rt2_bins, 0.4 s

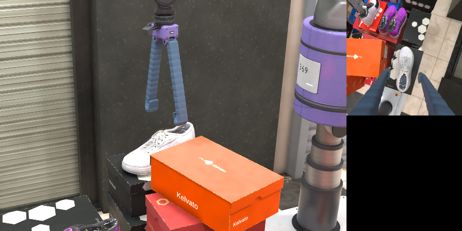R 662 -66 825, -1 5 -100, 24 -97 -5, 139. Camera 1371 1567 1598, -38 -83 -40, -91 40 2

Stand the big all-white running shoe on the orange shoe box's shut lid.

0 128 128 123 124 128 130 62
